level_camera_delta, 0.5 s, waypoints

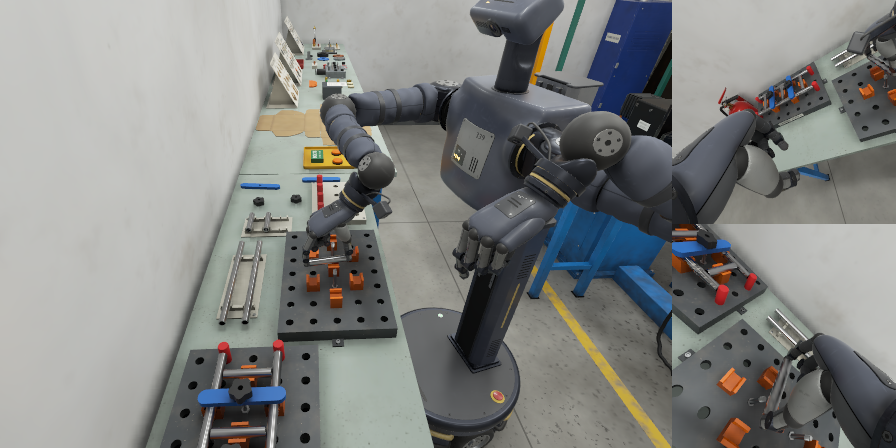R -15 526 626, 0 100 0, -97 0 -22, 54, tips 15 -2 125, 15 90 126, 6 45 63, -10 42 56, -22 41 51. L 218 369 421, 0 100 0, 95 0 30, 17, tips 15 -25 125, 15 -69 125, 7 -43 75, -10 -40 66, -22 -39 60. Base. Camera 1504, 1 57 82, 100 -1 0

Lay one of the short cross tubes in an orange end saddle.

R522532454500520500485t500513502i501487501m500499501r500500500l501500501 L501500499500500500499t500500500i500500500m500500500r500500501l501500499 B500500500
